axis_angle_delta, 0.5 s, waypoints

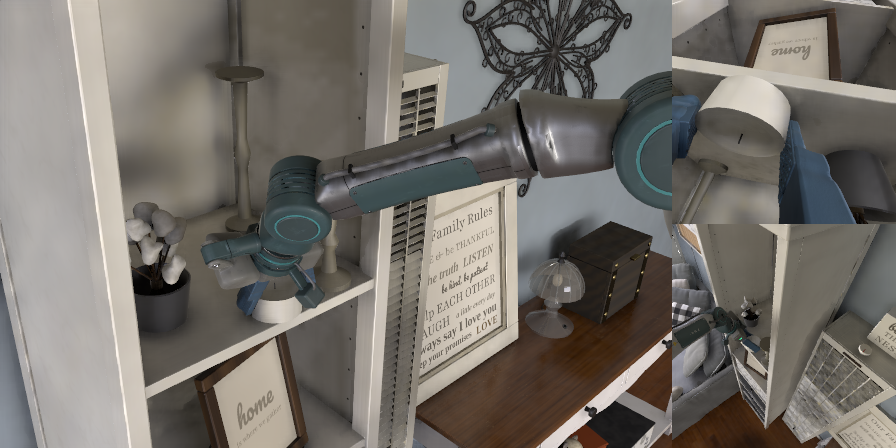R 673 -255 1428, 32 -46 -83, 82 57 0, 77. Camera 536 571 1960, 2 -90 -44, -100 -4 3

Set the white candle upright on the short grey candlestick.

position: -2.5 2.8 10.2; rotation: 0.00 -0.01 -1.00 16.4; gripper: 6.4
